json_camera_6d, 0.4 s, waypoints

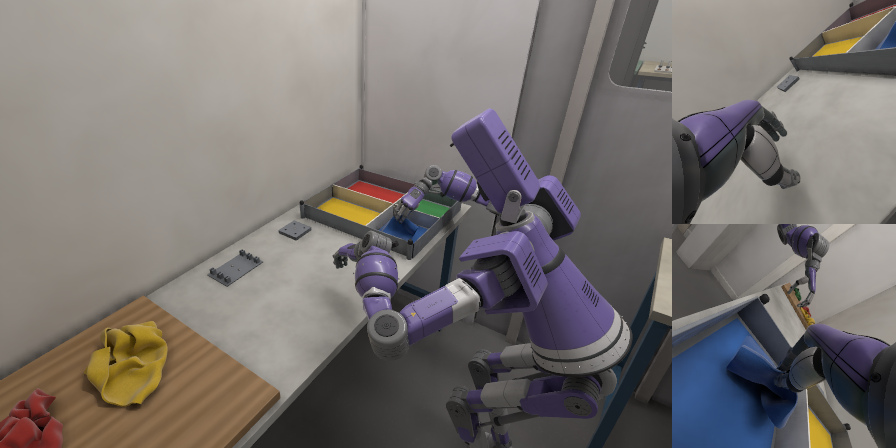R 268 -18 1704, -44 75 49, -51 24 -82, 0, tips 15 38 125, 21 53 126, 4 51 126, -13 47 122. L 51 153 1386, -7 78 62, 61 53 -59, 59, tips 14 -10 124, 21 -84 125, 4 -84 125, -13 -85 121. Base. Camera 1760, -2 -85 -52
{"right": {"position": [0.268, -0.018, 1.704], "rotation": [0.739, 0.612, -0.282, -0.515, 0.242, -0.823], "gripper": 0.000, "thumb": [0.015, 0.038, 0.125], "index": [0.021, 0.053, 0.126], "middle": [0.004, 0.051, 0.126], "ring": [-0.013, 0.047, 0.122]}, "left": {"position": [0.051, 0.153, 1.386], "rotation": [0.792, -0.335, 0.510, 0.607, 0.529, -0.594], "gripper": 0.059, "thumb": [0.014, -0.010, 0.124], "index": [0.021, -0.084, 0.125], "middle": [0.004, -0.084, 0.125], "ring": [-0.013, -0.085, 0.121]}, "base": [0.000, 0.000, 0.000]}

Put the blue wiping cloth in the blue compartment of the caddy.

{"right": {"position": [0.284, -0.019, 1.720], "rotation": [0.743, 0.607, -0.282, -0.507, 0.236, -0.829], "gripper": 0.001, "thumb": [0.017, 0.060, 0.117], "index": [0.020, 0.039, 0.121], "middle": [0.004, 0.045, 0.123], "ring": [-0.013, 0.047, 0.122]}, "left": {"position": [0.051, 0.153, 1.386], "rotation": [0.790, -0.338, 0.511, 0.609, 0.525, -0.594], "gripper": 0.059, "thumb": [0.015, -0.010, 0.124], "index": [0.021, -0.083, 0.125], "middle": [0.004, -0.083, 0.125], "ring": [-0.013, -0.085, 0.121]}, "base": [0.000, 0.000, 0.000]}
